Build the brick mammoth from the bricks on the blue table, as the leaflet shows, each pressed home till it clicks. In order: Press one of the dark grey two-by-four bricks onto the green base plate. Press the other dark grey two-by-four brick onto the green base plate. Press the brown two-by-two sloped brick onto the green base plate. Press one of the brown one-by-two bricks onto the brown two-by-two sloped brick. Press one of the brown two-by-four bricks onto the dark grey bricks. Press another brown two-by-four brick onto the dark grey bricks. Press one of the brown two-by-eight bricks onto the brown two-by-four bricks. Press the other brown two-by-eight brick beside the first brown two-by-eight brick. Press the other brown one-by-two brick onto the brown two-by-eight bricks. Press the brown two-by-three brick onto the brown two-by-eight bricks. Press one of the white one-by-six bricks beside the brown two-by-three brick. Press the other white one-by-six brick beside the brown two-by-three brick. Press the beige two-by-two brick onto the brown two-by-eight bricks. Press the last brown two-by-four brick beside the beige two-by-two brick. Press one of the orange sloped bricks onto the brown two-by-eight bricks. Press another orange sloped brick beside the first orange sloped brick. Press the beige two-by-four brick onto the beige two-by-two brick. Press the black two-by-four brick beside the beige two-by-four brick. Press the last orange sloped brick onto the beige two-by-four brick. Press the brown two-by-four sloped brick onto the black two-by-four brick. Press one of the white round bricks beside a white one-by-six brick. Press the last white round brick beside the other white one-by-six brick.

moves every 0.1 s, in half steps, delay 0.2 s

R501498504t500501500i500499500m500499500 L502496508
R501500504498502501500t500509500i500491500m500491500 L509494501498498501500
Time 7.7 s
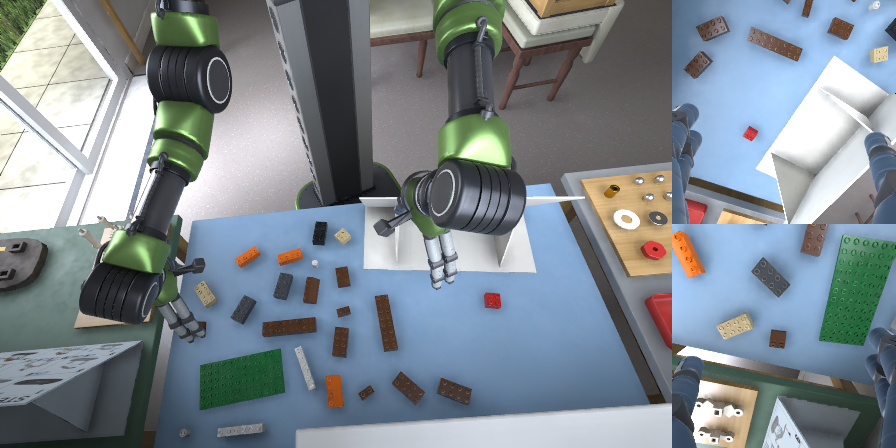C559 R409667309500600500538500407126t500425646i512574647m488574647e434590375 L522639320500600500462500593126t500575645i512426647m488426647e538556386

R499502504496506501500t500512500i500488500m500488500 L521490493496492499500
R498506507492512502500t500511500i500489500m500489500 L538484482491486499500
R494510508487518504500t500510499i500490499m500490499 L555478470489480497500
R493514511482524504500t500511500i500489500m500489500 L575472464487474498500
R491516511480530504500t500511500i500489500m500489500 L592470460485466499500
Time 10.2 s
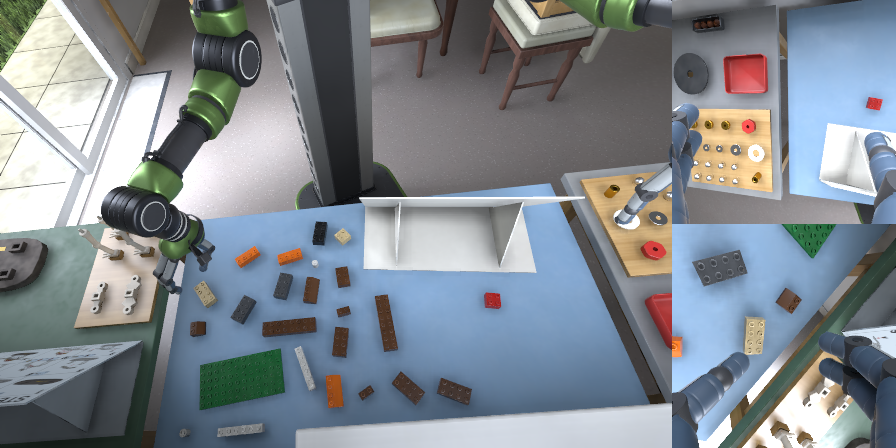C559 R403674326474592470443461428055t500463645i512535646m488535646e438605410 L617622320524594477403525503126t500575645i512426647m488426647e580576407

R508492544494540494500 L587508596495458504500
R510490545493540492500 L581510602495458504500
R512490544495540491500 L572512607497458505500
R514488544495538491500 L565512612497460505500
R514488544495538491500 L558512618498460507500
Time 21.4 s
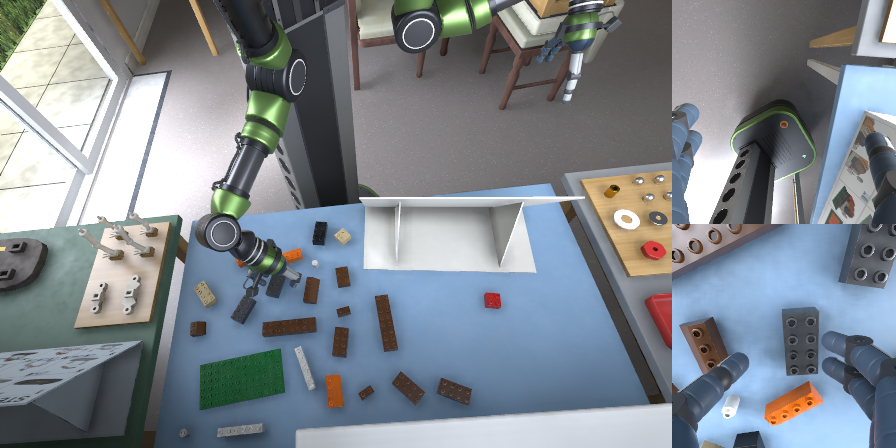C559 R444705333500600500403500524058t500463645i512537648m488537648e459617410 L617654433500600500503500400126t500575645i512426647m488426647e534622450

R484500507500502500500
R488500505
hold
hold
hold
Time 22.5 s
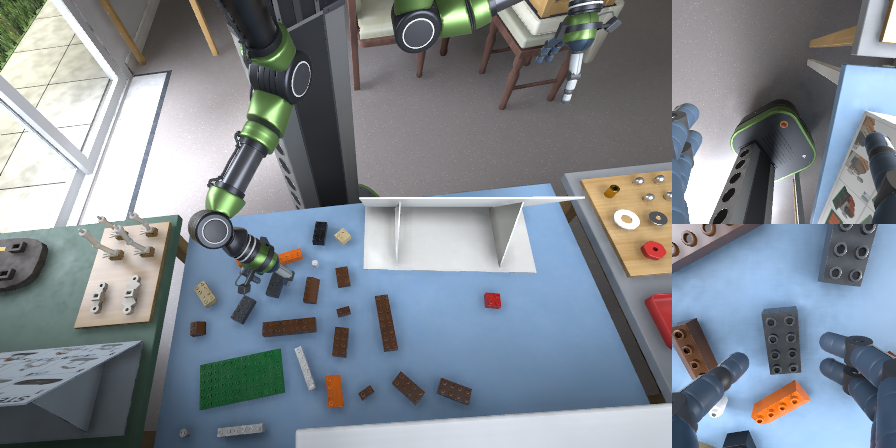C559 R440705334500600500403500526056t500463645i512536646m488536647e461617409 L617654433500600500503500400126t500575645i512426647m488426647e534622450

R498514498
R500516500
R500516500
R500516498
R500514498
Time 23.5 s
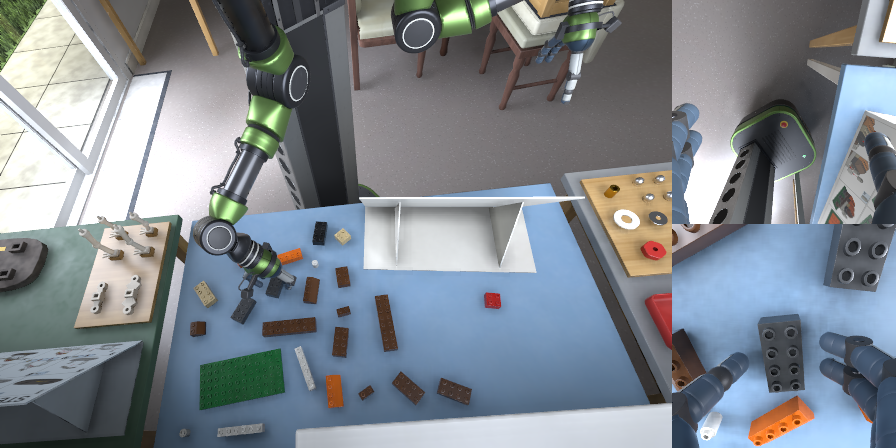C559 R440711334500600500404500527056t500463645i512536646m488536647e460618407 L617654433500600500503500400126t500575645i512426647m488426647e534622450

hold
hold
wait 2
Rt500505500i500495500m500495500
hold
Rt500505500i500495500m500495500
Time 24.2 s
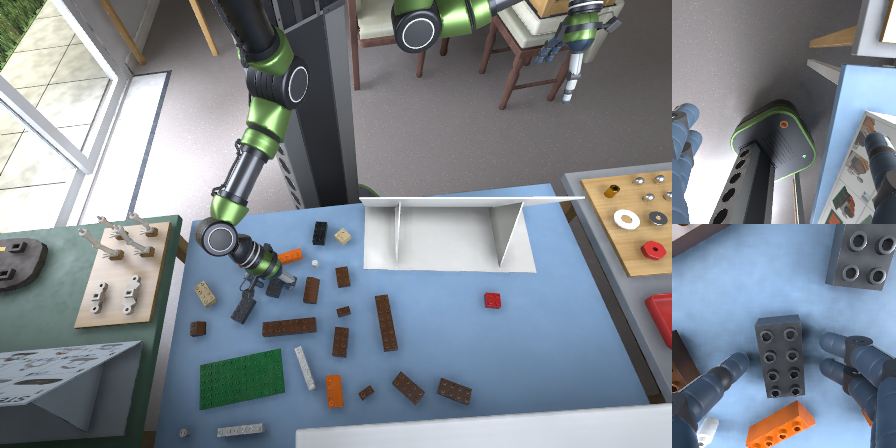C559 R440713334500600500404500527056t500463645i512536646m488536647e460618406 L617655433500600500503500400126t500575645i512426647m488426647e534622450

Rt500505500i500495500m500495500
Rt500505500i500495500m500495500
Rt500505500i500495500m500495500
Rt500505500i500495500m500495500
Rt500505500i500495500m500495500
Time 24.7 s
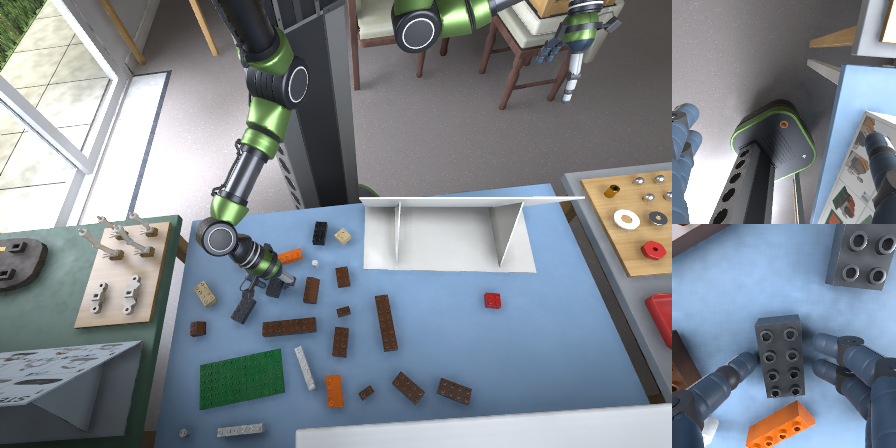C559 R440713334500600500404500527042t500470645i512529647m488529647e460618406 L617655433500600500503500400126t500575645i512426647m488426647e534622450

Rt500505500i500495500m500495500
Rt500505500i500495500m500495500
Rt500502500i500495500m500495500
Rt500505498i500496499m500496499
Rt500516494i500489496m500488496
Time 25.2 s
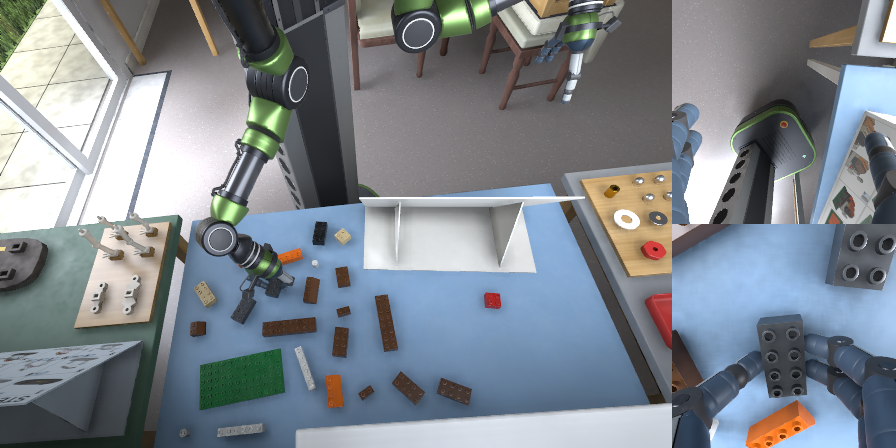C559 R440713334500600500404500527029t500477646i512523647m488523647e460618406 L617655433500600500503500400126t500575645i512426647m488426647e534622450

Rt500526488i500481493m500481493
Rt500528487i500479492m500479492
Ri500478491m500478491
hold
hold
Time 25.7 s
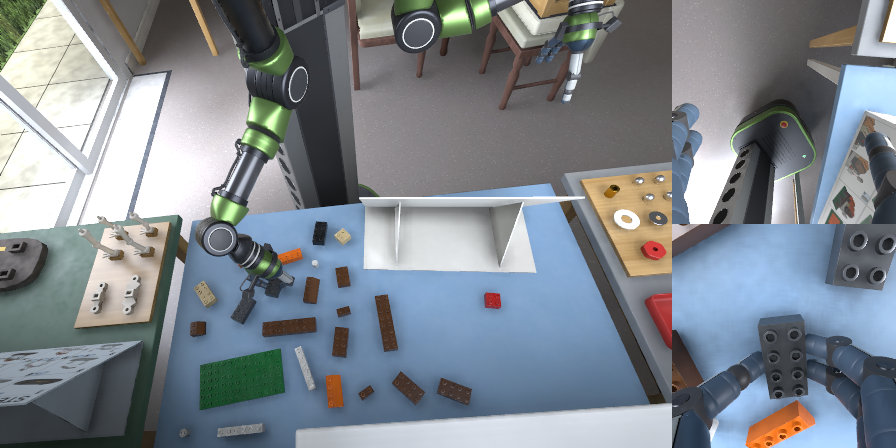C559 R440713334500600500404500527025t500479644i512522646m488522646e460618406 L617655433500600500503500400126t500575645i512426647m488426647e534622450

R500492498
R500484498
R500470498
R498458498
R500442496500498500500
R499428490500496500500
R498422466502490502500
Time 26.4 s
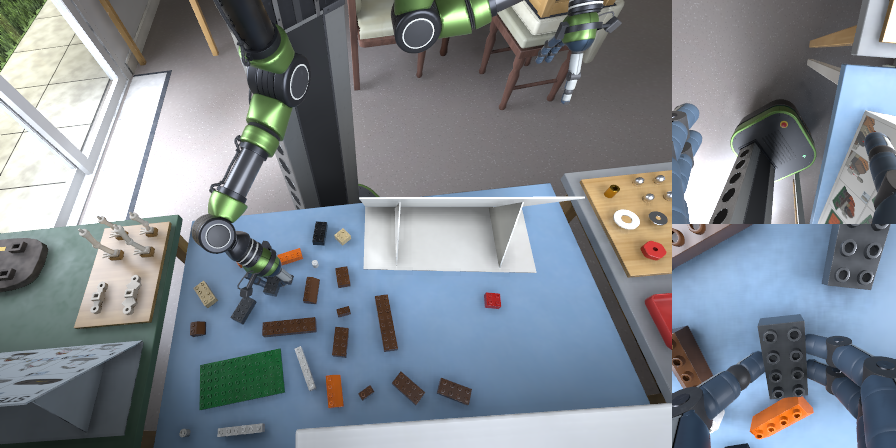C559 R440708334500600500404500527025t500479644i512522646m488522646e461618408 L617655433500600500503500400126t500575645i512426647m488426647e534622450

R497428436502484502500
R497448404500478502500
R498470384500474502500
R500488376500472502500
R499496374500472502500
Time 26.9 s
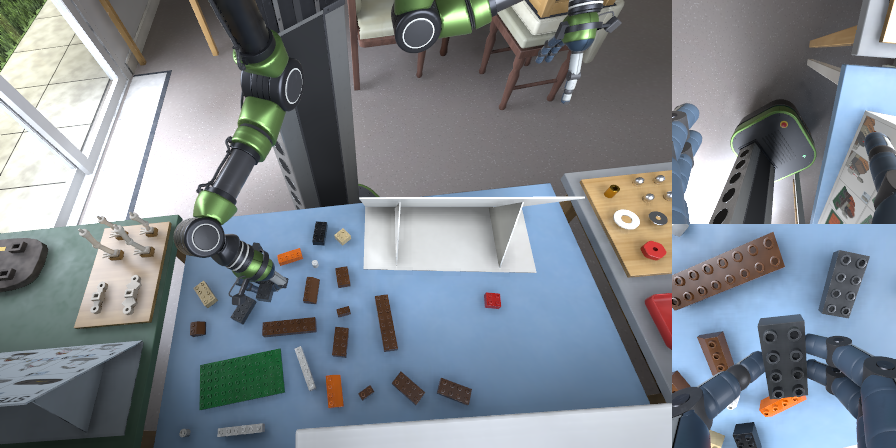C559 R440695324498600500402498518025t500479644i512522646m488522646e457619405 L617655434500600500503500400126t500575645i512426647m488426647e534622450

R499498374500472500500
R499500374500472500500
R499504376500470502500t500525489m500477491
R498512382500472502500
R497530400500476502500
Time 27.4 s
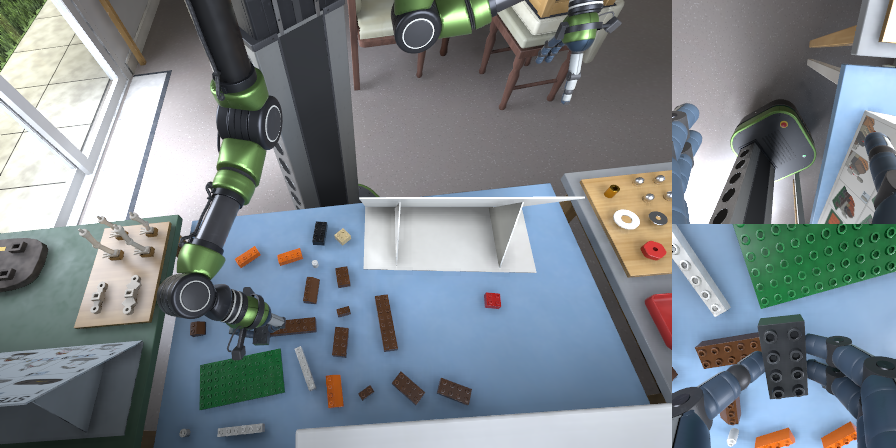C559 R440695299497600501400497499025t500479644i512522646m488522646e447622382 L617655433500600500503500400126t500575645i512426647m488426647e534622450

R496548424498482500500
R498554454498488500500
R499550476
R502540492
R502530498
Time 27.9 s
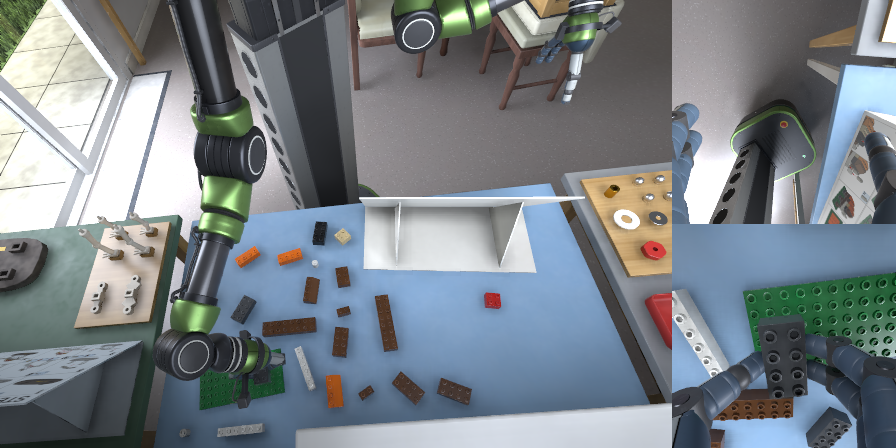C559 R440702282496600500401496485025t500479644i512521646m488522646e442619360 L617654433500600500503500400126t500575645i512426647m488426647e534622450

R502520502
hold
hold
hold
hold
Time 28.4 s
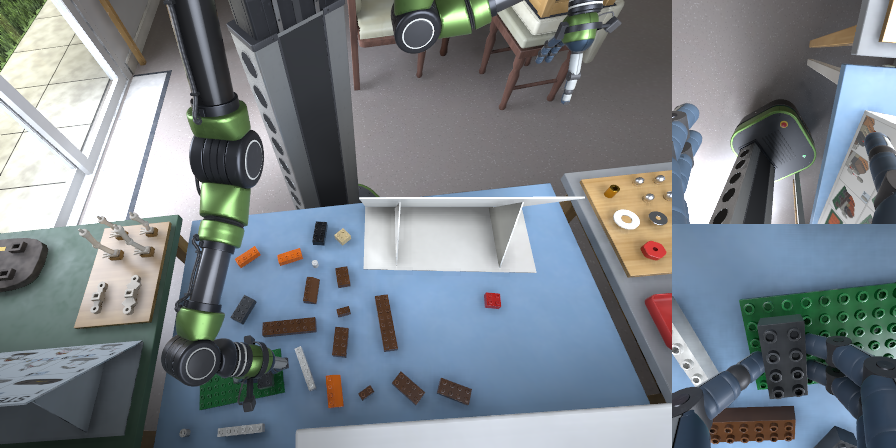C559 R440708281496600500401496484025t500479644i512521646m488522646e442618356 L617654433500600500503500400126t500575645i512426647m488426647e534622450

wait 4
R500502502500500502500
R500506504
R500508504
R500506504
R498506504
R498506504
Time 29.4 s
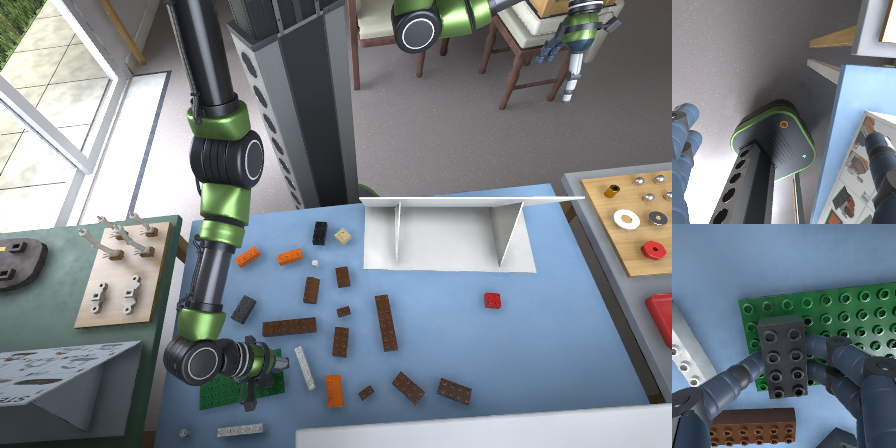C559 R440708281495600500401495484025t500479644i512521646m488522646e442618356 L617654433500600500503500400126t500575645i512426647m488426647e534622450

R498504504502500500500
hold
hold
hold
R500500502
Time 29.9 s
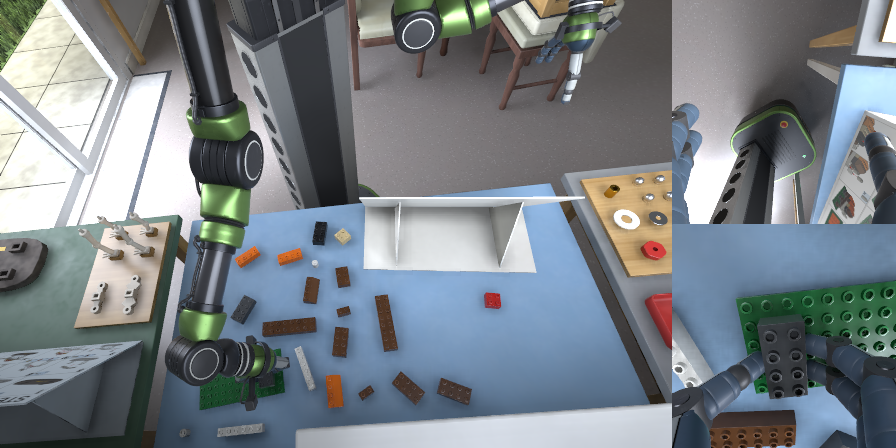C559 R440710282495600500401495484025t500479644i512521646m488522646e442617355 L617654433500600500503500400126t500575645i512426647m488426647e534622450

hold
R500502504
R500502504498500500500
hold
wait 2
R500500502
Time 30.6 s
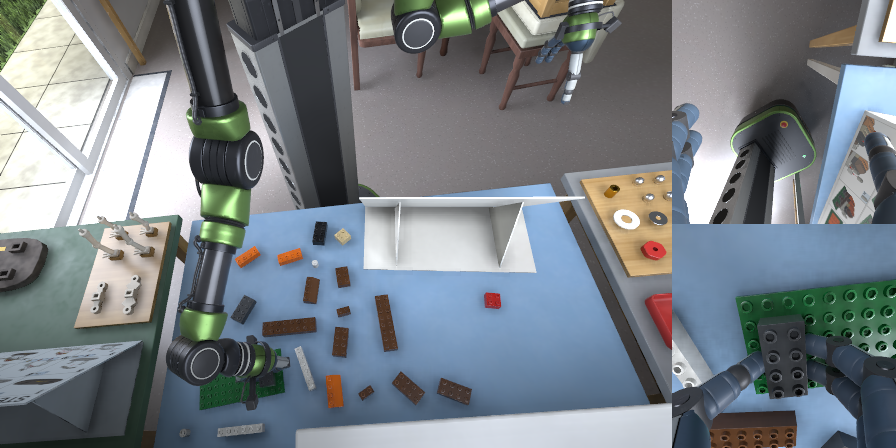C559 R440710282495600500401495484025t500479644i512521646m488522646e442617356 L617654433500600500503500400126t500575645i512426647m488426647e534622450

R500502502
R500504502t500524490i500477491m500477490
R500506502
hold
hold
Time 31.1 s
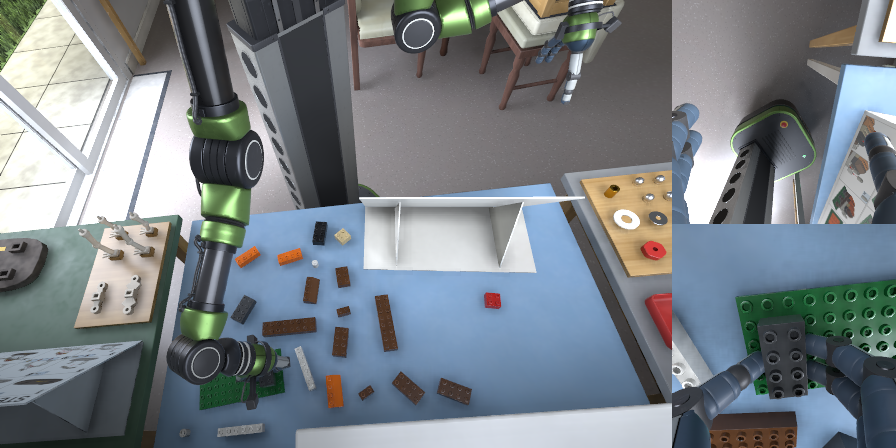C559 R440710282495600500401495484025t500479644i512521646m488521646e442617356 L617654433500600500503500400126t500575645i512426647m488426647e534622450

hold
R500504502
R500502502
hold
R500500500
R498498502
R498500502
R498498504
hold
R498500506
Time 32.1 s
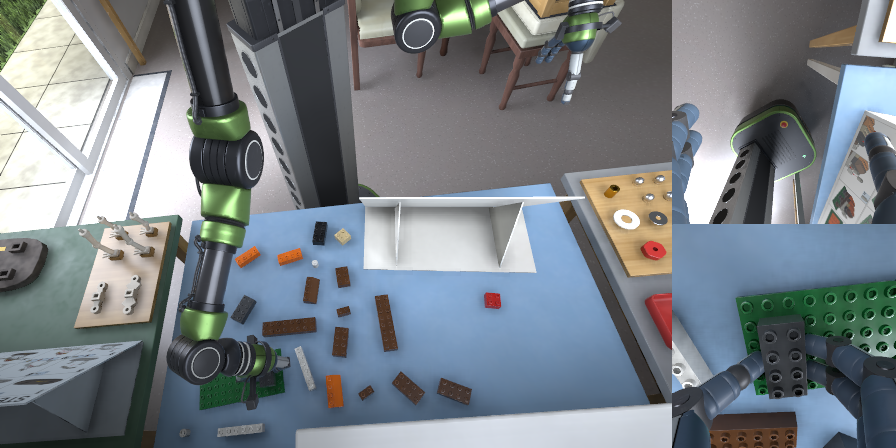C559 R440710282495600500401495484025t500479644i512521646m488521646e442617356 L617655433500600500503500400126t500575645i512426647m488426647e534622450

R498502504
R498504502
R498506502
hold
hold
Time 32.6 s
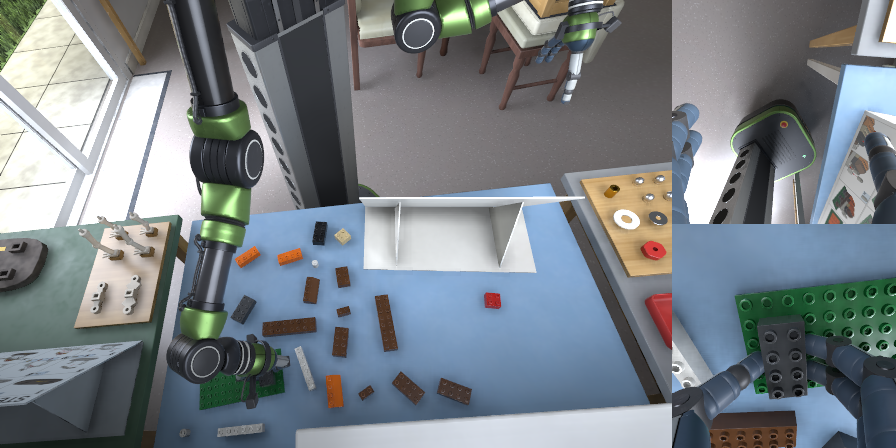C559 R440711282495600500401495484025t500479644i512521646m488521646e442618356 L617654433500600500503500400126t500575645i512426647m488426647e534622450

R500502502
R502500502
R502502502
R502500500
R504498498
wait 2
R500498498
